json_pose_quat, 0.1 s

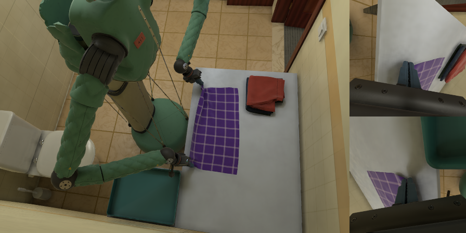R 465 -384 27, 57 11 -82, -80 -16 -58, 2. L 358 149 27, 57 6 -82, 80 18 58, 2. Base. Camera 645 -664 1547, -23 33 -92, 94 33 -11
{"right": {"position": [0.465, -0.384, 0.027], "rotation": [0.232, -0.738, 0.604, -0.194], "gripper": 0.002}, "left": {"position": [0.358, 0.149, 0.027], "rotation": [0.213, 0.602, 0.739, 0.217], "gripper": 0.002}, "base": [0.000, 0.000, 0.000]}

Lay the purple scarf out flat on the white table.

{"right": {"gripper": 0.000}, "left": {"position": [0.352, 0.146, 0.028], "rotation": [0.218, 0.591, 0.746, 0.215], "gripper": 0.000}}
